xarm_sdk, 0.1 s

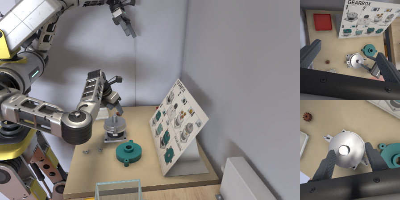R 431 24 161, 33 32 -89, 70 -72 0, 58. L 519 241 474, 45 -36 -81, -32 -92 24, 110. Base. Camera 455 -898 655, 13 89 -43, 99 -14 3
right.set_servo_cartesian([430.7, 24.3, 161.1, 180.0, -27.7, 44.1])
right.set_gripper_position(452)
left.set_servo_cartesian([519.2, 241.3, 474.4, 163.8, -32.1, -10.2])
left.set_gripper_position(850)
base.move(0.0, 0.0, 0.0)

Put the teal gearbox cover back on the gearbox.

right.set_servo_cartesian([447.5, -21.6, 147.7, 180.1, -28.2, 39.1])
left.set_servo_cartesian([519.2, 241.0, 474.2, 163.9, -32.1, -10.2])
base.move(-0.1, 0.0, 0.0)
